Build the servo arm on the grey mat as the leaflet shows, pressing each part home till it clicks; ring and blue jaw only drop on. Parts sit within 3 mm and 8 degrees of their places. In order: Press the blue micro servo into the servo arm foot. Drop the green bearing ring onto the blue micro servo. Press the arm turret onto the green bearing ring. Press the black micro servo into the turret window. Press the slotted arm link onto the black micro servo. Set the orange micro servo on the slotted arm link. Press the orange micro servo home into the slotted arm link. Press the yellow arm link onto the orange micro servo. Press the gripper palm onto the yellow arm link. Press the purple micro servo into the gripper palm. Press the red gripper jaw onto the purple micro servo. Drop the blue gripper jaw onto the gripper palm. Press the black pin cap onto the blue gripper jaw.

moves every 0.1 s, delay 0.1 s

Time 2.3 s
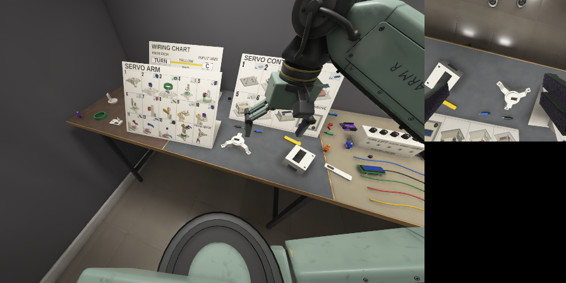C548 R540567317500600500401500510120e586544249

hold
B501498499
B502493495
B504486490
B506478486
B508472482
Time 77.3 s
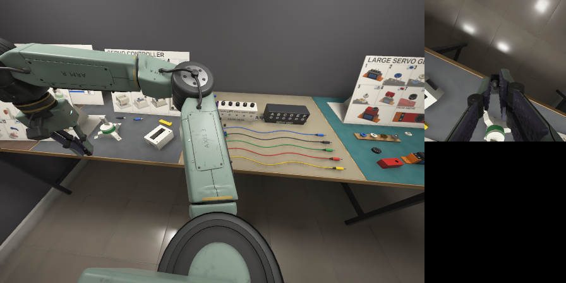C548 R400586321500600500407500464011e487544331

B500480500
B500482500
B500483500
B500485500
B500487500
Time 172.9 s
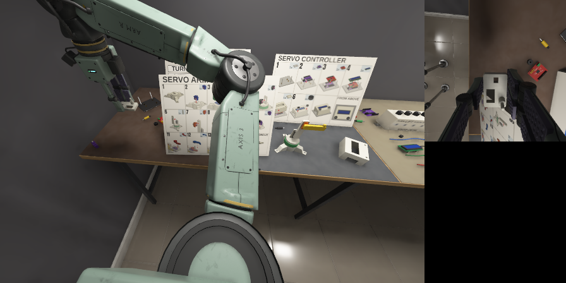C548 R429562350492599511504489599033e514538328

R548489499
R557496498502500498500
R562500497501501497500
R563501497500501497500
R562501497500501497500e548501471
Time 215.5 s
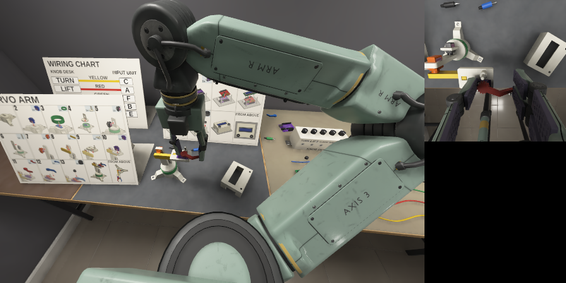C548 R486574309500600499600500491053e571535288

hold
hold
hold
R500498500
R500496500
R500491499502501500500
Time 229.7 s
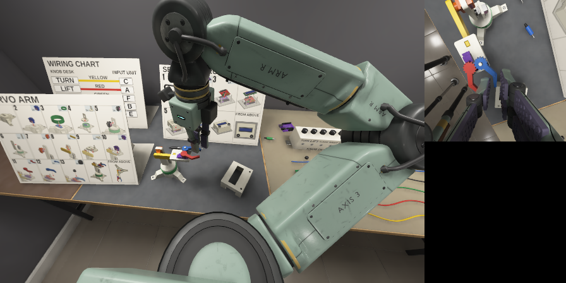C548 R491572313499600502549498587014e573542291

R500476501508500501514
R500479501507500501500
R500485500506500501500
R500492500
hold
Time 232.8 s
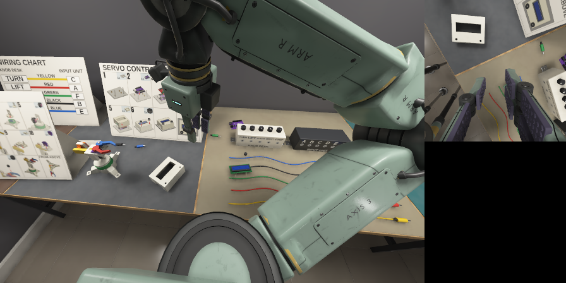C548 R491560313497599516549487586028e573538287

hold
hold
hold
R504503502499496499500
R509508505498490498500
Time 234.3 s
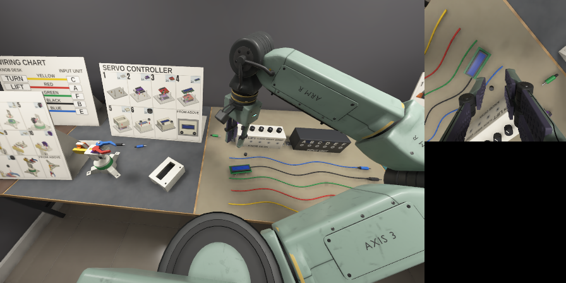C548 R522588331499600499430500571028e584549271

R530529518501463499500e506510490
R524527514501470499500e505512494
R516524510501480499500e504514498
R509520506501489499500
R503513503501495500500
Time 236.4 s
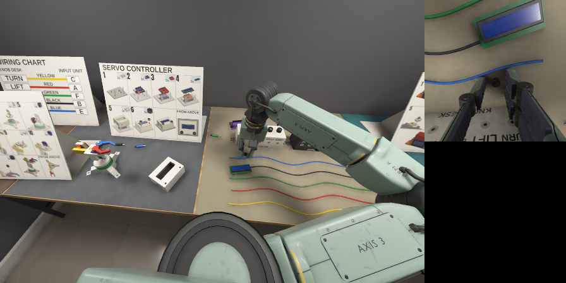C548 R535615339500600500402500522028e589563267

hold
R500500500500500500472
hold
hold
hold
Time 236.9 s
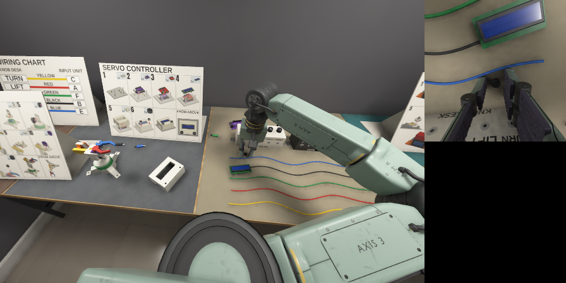C548 R535615339500600500402500522021e589563267

hold
hold
hold
hold
hold
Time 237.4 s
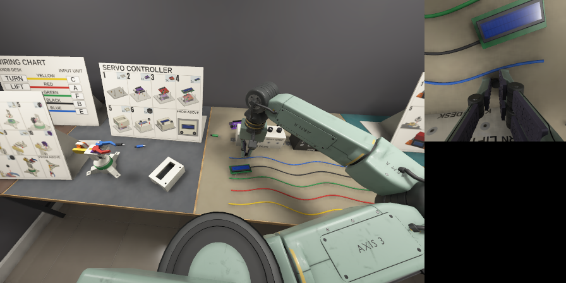C548 R535615339500600500402500522010e589563267

hold
R500497500
R500493500
R498487499
R495482499500499500500
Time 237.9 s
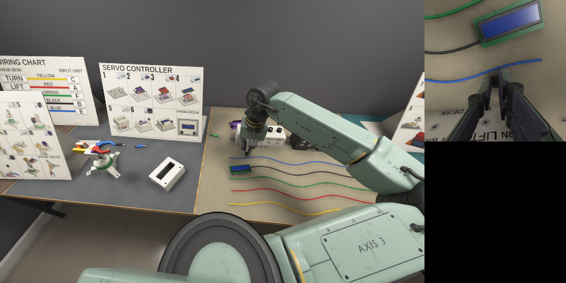C548 R535613339501600500402500522010e589562267

R485478497500496500500
R474476495499494500500
R460476492499491499500
R450476491499489500500
R444476490499487500500
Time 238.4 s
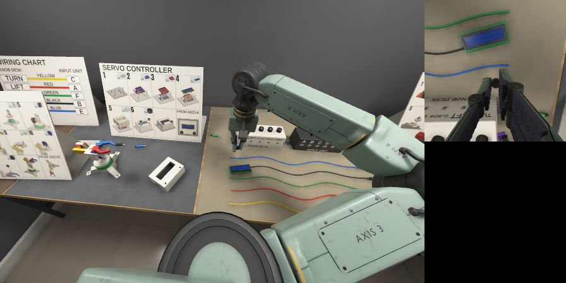C548 R521601336502600500401502511010e586555273

R443477489499487500500e477477536
R442477488499487500500e472475537
R442477488499487500500e469477538
R443477489499487500500e465478537
R442477489498486501500e460478536
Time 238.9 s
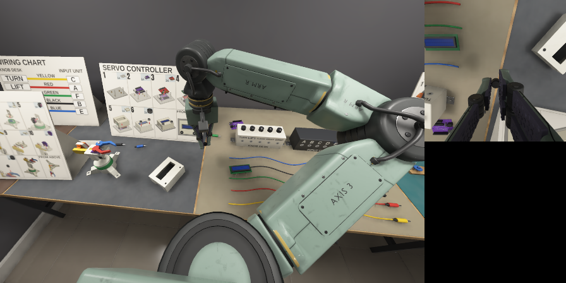C548 R491588330503600499401503487010e573543292

R442477489498487501500e457491542
R443477489499487500500e453496543
R442477490499487500500e448489535
R443477490499487501500e446492531
R442477489502487502500e446498530
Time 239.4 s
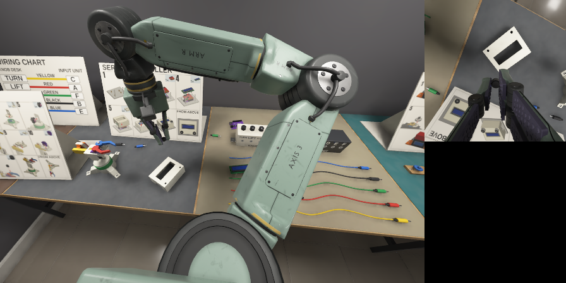C548 R460575324504600497407503464010e548535313

R443478489504487504500
R443477489505487506500
R444478490505487506500e449499514
R451485492504489505500e453505513
R461495493501491503500
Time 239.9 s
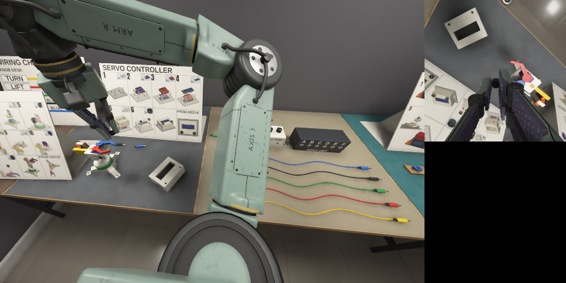C548 R430563318497600504418500442010e519532324

R476504495499494500500
R488510498498497498500
R495511501497499498500
R499508500498500498500
R501504500
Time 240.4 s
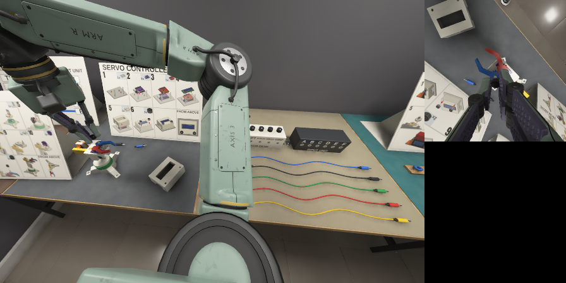C548 R420566317498600501423499436010e506534327

hold
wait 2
R500501500
R500503500
R500505500
R500505500
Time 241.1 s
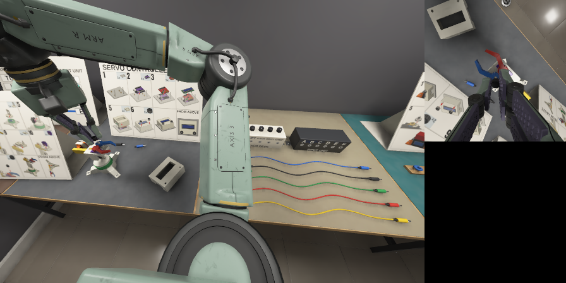C548 R420567316499600501423500437010e506535327

R500505500
R500505500
R500504500
R500504500
R501504500
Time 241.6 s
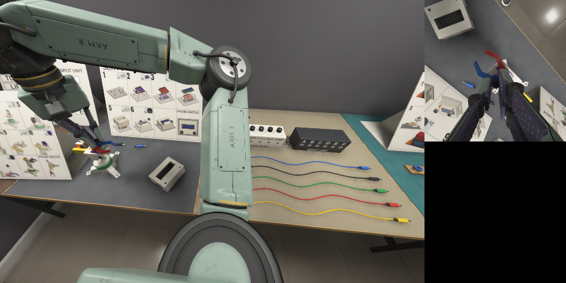C548 R420570316499600501423500437010e506536328

R501504500
R500503500
hold
hold
R499503500500500502500
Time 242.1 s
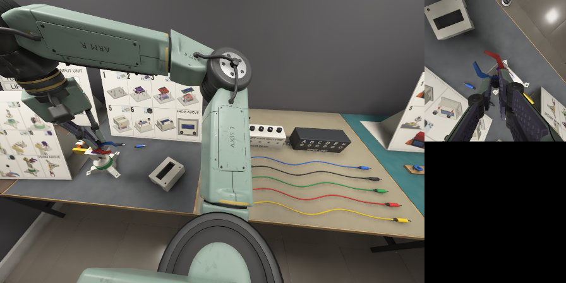C548 R421571316499600501423500437010e507536328

R499505501500500503500
R499506501499500503500
R499507501499500503500
R499507501500500503500
R498508501500500503500
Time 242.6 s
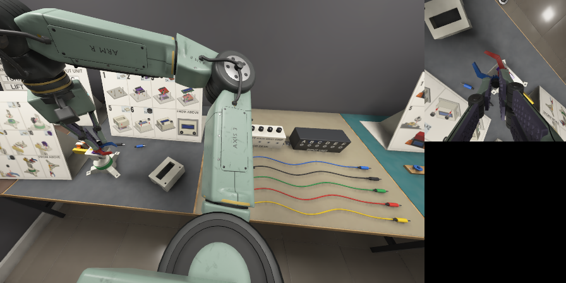C548 R421572317495600500423496437010e509538329

hold
hold
hold
R496503501500500499500
R496499501500500496500
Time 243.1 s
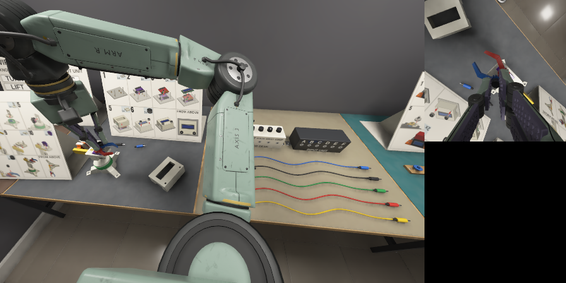C548 R421572317494600500423495437010e510539329

R496497501501500496500
R497496500501500497500
R499497500
hold
R500499500
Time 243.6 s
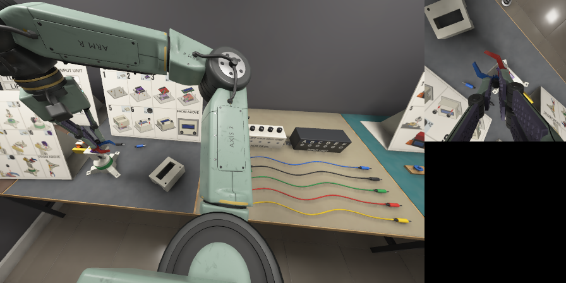C548 R420571317500600501423500437010e506536328

hold
hold
hold
R501499500500500500512
hold
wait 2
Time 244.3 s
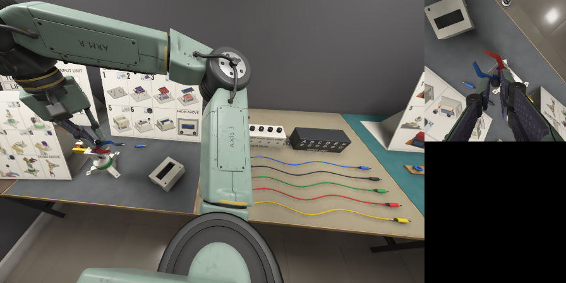C548 R420570317499600501423500437017e506536328

hold
hold
R499499500
R499496500501500501500
R500492500502500502500
R502486499503500504500
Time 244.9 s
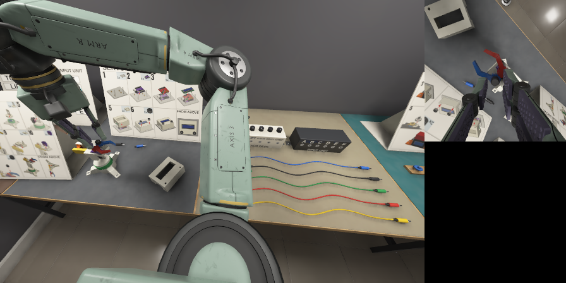C548 R420569317499600502423500437022e506536328

R506482495503500504528
R513481489503500503500
R523482481501500501500
R533484472498500498500
R537486468497500496500
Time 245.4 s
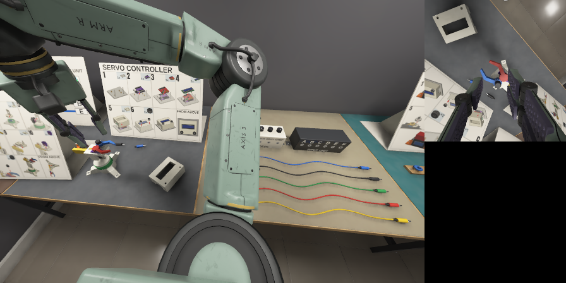C548 R428560310494600505423499437040e513532325

R536489470497500496500e521493492
R529492476497500496500e518495493
R520495484497500497500e510497495
R511497491
R504498496
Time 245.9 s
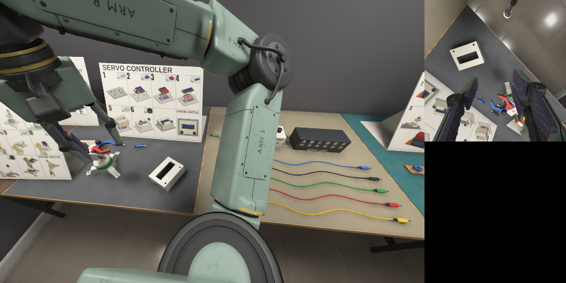C548 R443555298499600501423500437050e523529322

R501500499499500499500
hold
hold
hold
hold
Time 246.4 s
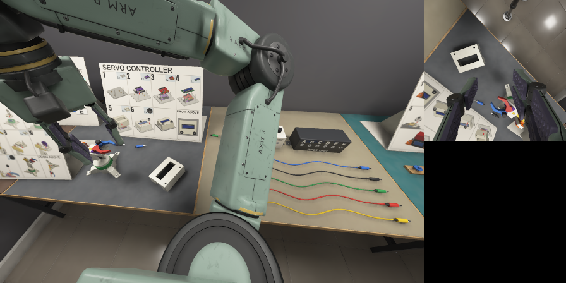C548 R443555297500600501423500437050e523529321

hold
hold
hold
hold
hold
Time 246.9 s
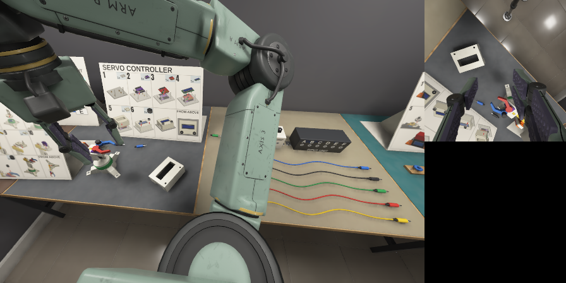C548 R443555297500600500423500437050e523529321

done
